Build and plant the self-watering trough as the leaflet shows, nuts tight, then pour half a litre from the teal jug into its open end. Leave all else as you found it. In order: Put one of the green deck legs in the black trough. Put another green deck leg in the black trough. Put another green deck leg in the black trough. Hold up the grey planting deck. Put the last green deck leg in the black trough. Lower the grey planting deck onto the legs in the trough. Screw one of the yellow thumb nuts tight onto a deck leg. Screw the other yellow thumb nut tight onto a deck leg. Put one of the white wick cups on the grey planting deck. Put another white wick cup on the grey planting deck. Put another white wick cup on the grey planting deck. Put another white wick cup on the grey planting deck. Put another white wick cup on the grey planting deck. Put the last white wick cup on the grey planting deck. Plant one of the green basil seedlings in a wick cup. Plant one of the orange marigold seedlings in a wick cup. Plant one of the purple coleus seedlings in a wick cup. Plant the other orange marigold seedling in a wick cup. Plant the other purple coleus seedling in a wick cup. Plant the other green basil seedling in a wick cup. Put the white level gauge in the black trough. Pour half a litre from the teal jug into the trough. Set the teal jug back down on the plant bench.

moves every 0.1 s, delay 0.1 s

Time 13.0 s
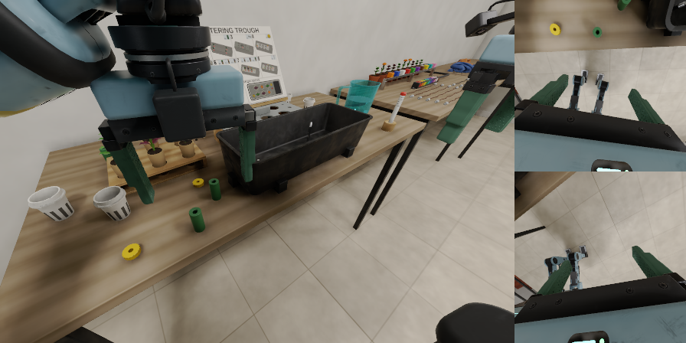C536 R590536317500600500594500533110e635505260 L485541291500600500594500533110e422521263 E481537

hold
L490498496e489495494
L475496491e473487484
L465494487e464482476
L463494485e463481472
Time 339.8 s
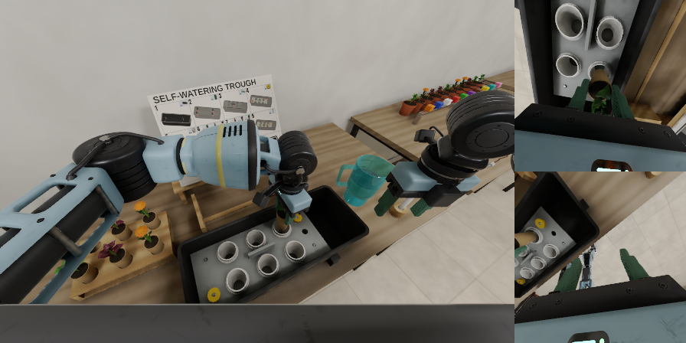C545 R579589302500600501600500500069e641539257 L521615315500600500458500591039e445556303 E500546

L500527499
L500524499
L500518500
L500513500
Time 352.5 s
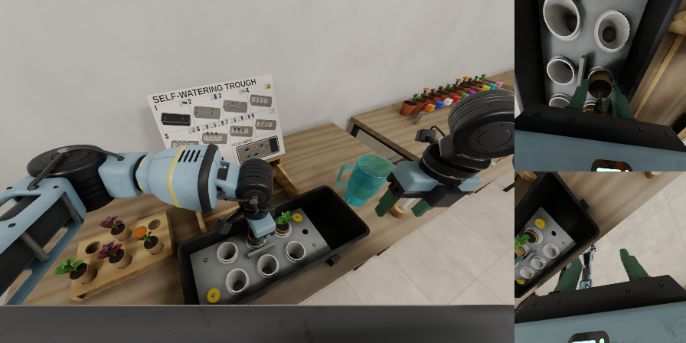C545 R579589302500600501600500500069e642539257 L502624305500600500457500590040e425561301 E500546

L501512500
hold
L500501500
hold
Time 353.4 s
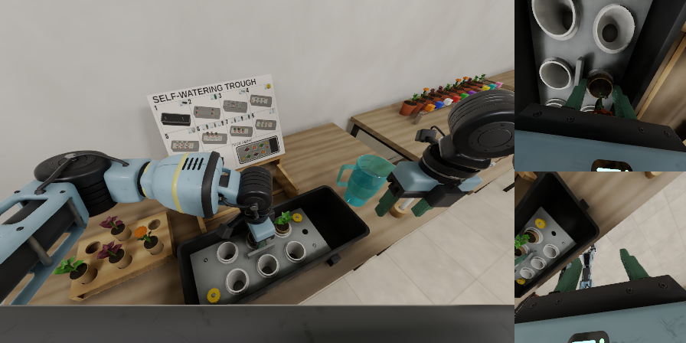C545 R579589302500600501600500500069e642539257 L502629306500600500458500591046e426564301 E500546

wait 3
L500490500e500491501
L500479500
L500469500
L500465499
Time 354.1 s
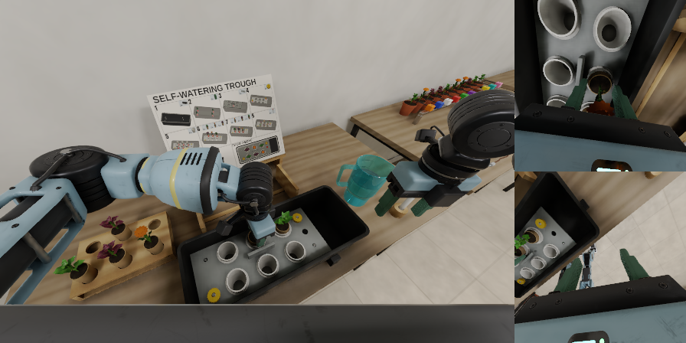C545 R579589302500600501600500500069e642539257 L502624306500600500457500590046e425561302 E500546

L499456501
L495454501500500500504
L481461500
L465472501
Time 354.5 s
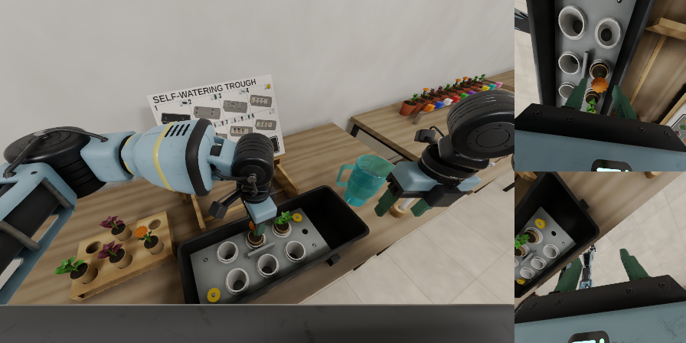C545 R579589302500600501600500500069e641539257 L501607306500600500458500591050e424552302 E500546

L453485503499499500500
L448496504
L447501504500499501500
L448501504500499501505
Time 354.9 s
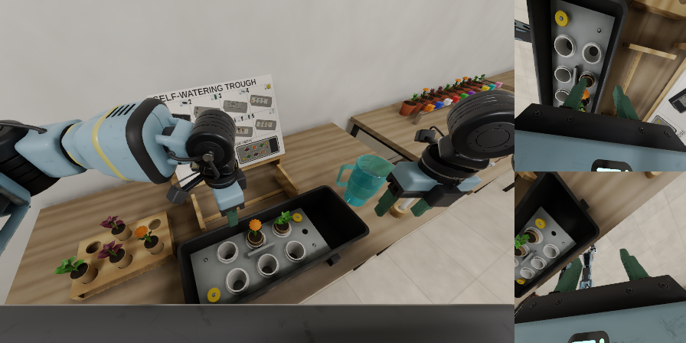C545 R579589302500600501600500500069e642539257 L483599307501600500457500590050e406548297 E500546

L448501505e456497472
L448501505500499500503
L447500503
L447500502500499501500
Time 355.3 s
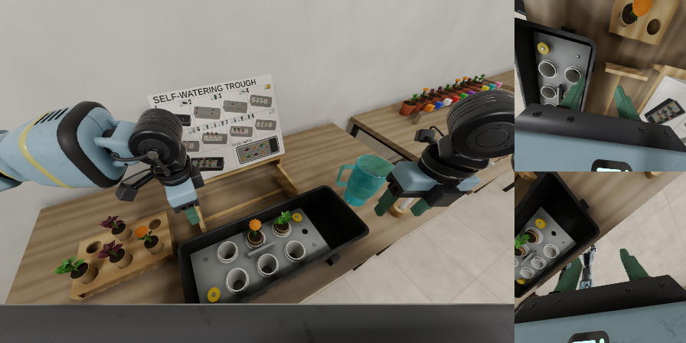C545 R579589302500600501600500500069e641539257 L461600309500600500456500590053e387548285 E500546

L447500502500499501500
L447501503499498500503
L447501503
L447500503500499500503
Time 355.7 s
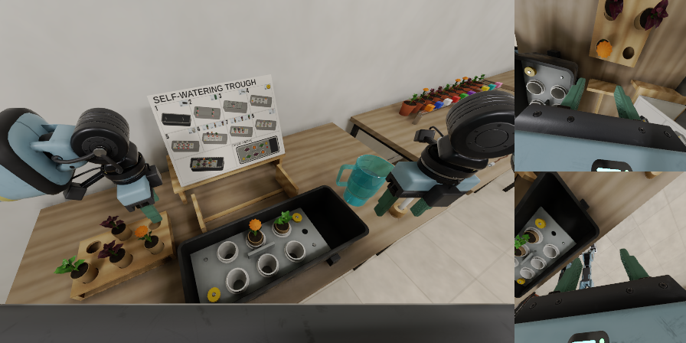C545 R579589302500600501600500500069e641539257 L438600310500600500454500589055e372548269 E500546

L448500504
L449501505500499501500
L452503504500499501500
L456507502
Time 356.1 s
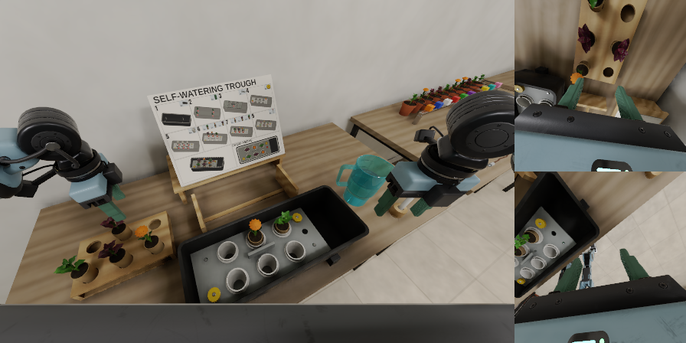C545 R579589302500600501600500500069e642539257 L415600312500600500453500588058e364548254 E500546

L468515501500499500500
L480524501500499500504
L491527501
L497524500e500501500
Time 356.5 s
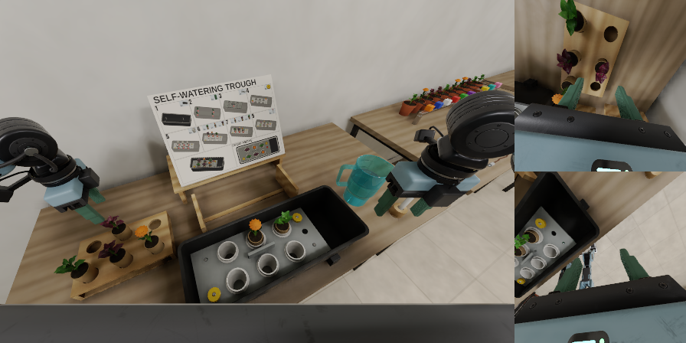C545 R579589302500600501600500500069e642539257 L401606312501600500452501588061e361549247 E500546

L500520500500500501497
L500514500
L500508500
hold
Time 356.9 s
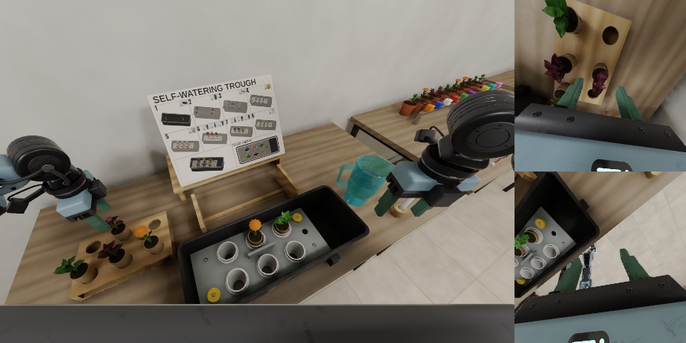C545 R579589302500600501600500500069e641539257 L400615312500600500452500588059e361550247 E500546

hold
hold
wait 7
L501508500500500500503
L501517500501500500497
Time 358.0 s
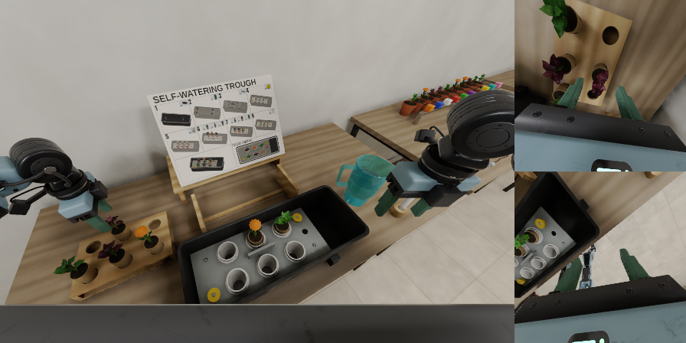C545 R579589302500600501600500500069e642539257 L400615312500600500452500588059e361550247 E500546

L500524500
L500525500
L500523500500500499500
L500520500500500499497
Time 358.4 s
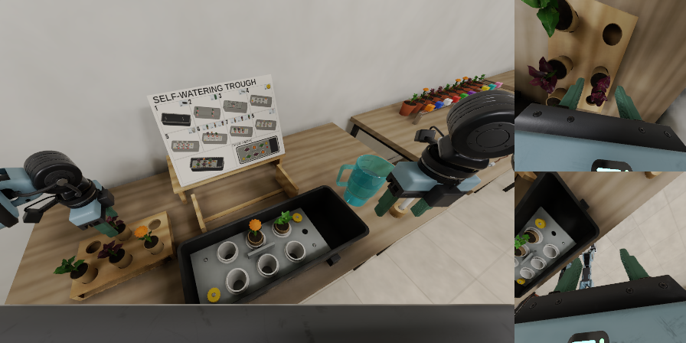C545 R579589302500600501600500500069e642539257 L400624312500600500452499588056e361552248 E500546

L500516500
L501512499
L501506500
L500502500
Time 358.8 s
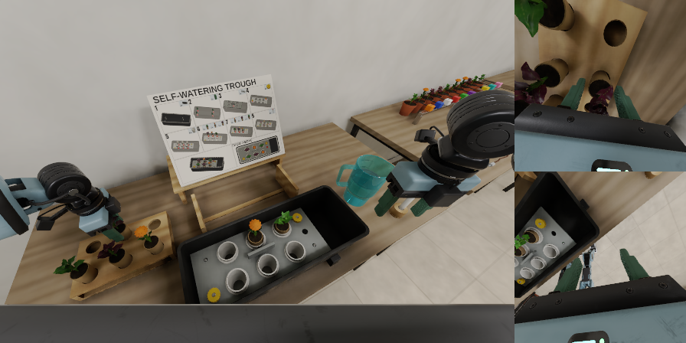C545 R579589302500600501600500500069e642539257 L401632312500600500452500588053e362555248 E500546

hold
hold
L500500500500500500494
hold
hold
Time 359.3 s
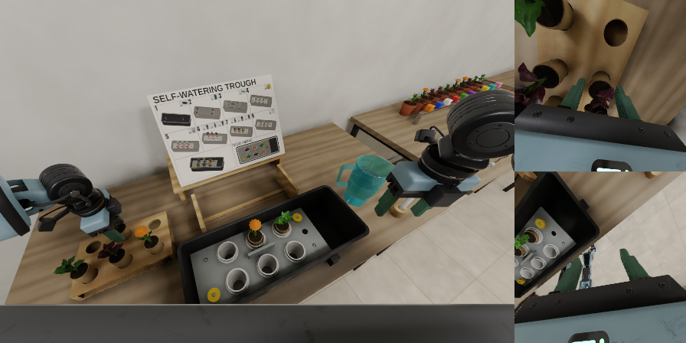C545 R579589302500600501600500500069e641539257 L401632312500600500452500588053e362555249 E500546

L500500500500500500494
hold
L500500500500500500494
hold
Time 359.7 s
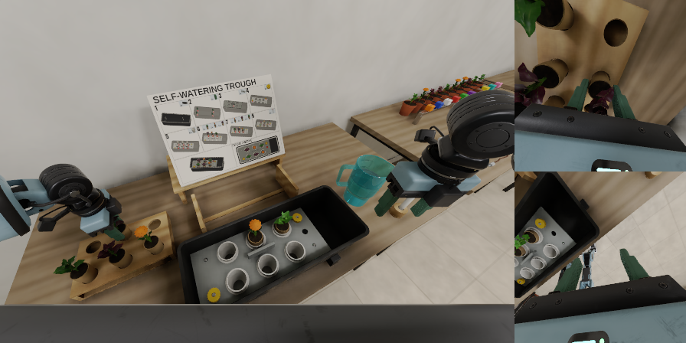C545 R579589302500600501600500500069e642539257 L401632312500600500452500588041e362555249 E500546

hold
hold
L500500500500500500494
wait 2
L500493500
L500486500
L500479500
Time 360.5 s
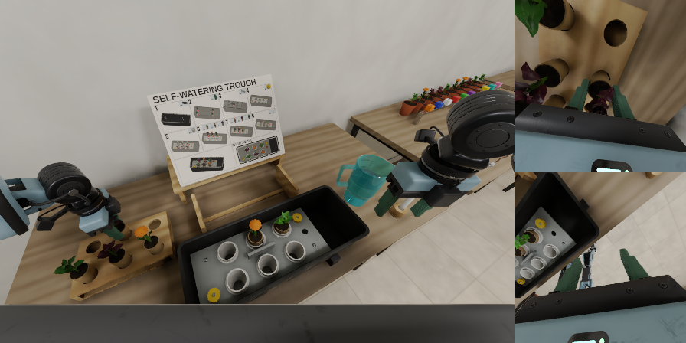C545 R579589302500600501600500500069e642539257 L401630312500600500452500588040e362554248 E500546

L500475500
L500468500
L500463500
L499457500
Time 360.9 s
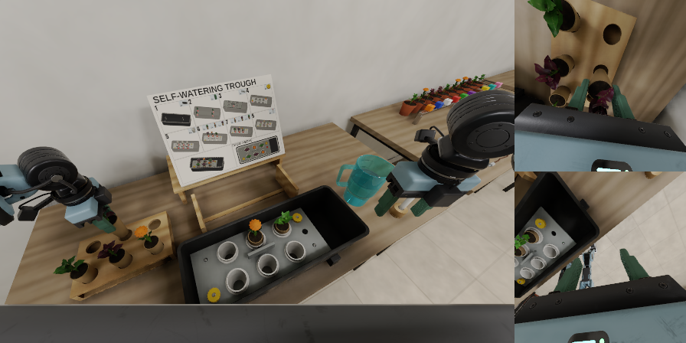C545 R579589302500600501600500500069e642539257 L401618312500600501452500588040e361552246 E500546

L499453500
L502450500
L508452499e502487506
L523464496
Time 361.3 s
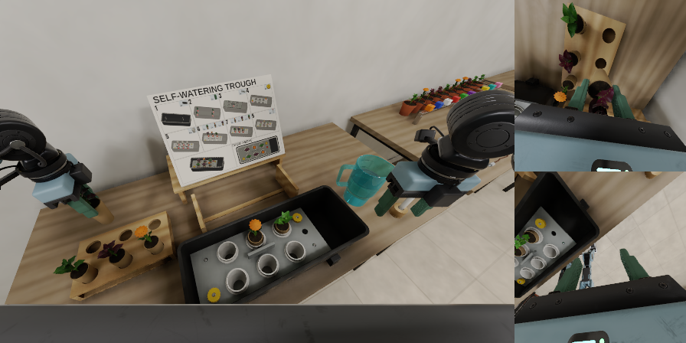C545 R579589302500600501600500500069e642539257 L401598312501600501452500588040e361548245 E500546

L538478493
L547491491499501501500
L549498490500502500500
L549501491
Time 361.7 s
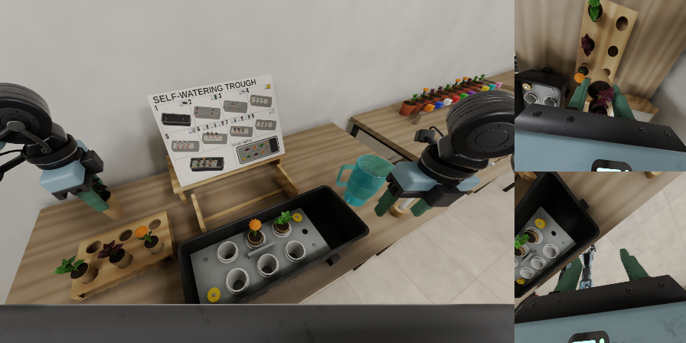C545 R579589302500600500600500500069e641539257 L417590309499600500453500588040e363545253 E500546

L549501491500501499500e516496531
L550501491
L551501491500501500500
L551500491500502500500
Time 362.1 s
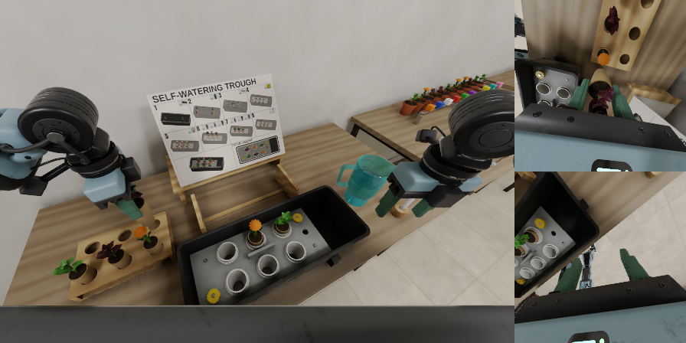C545 R579588301500600500600500500069e642539256 L439589304500600501454500589040e370543265 E500546

L550502491
L551502490500501499500
L551502490500501499500e539496534
L549503490500502500500
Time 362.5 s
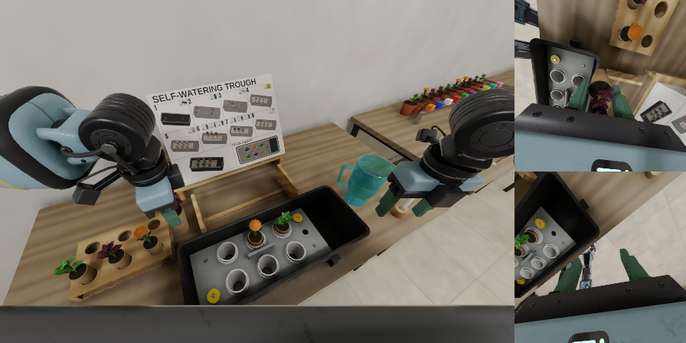C545 R579588301500600501600500500069e642539256 L458590301500600501455499590040e384543282 E500546

L546504491
L539511492
L530518494500501499500
L518524496
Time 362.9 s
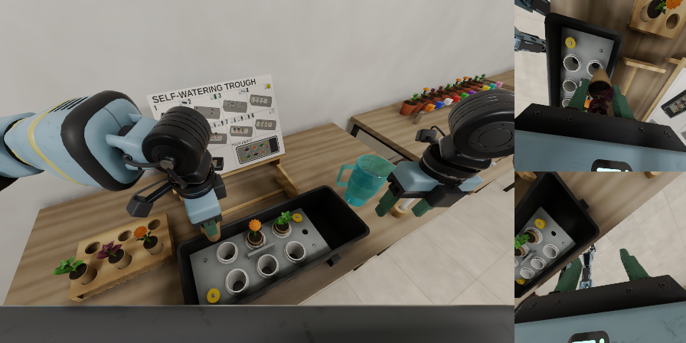C545 R579589301500600500600500500069e641539257 L479594297499600500457499590040e400543294 E500546

L508526498
L503525499
L501523500
L500518500
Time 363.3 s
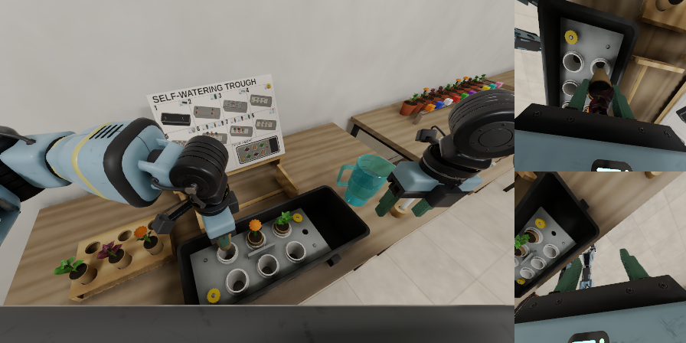C545 R579588301500600501600500500069e642539257 L483605296500600500458500591040e405549296 E500546

L500514500
L500507501
hold
hold
